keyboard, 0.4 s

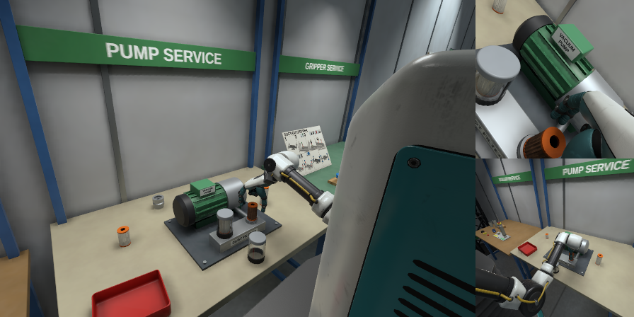R 75 473 759, 0 100 -1, -86 1 50, 71, tips 15 3 125, 24 90 125, 7 90 126, -10 40 66, -21 39 59. Base. Camera 593, 1 35 94, 100 -4 0

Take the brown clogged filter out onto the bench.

> a1 f1 w1
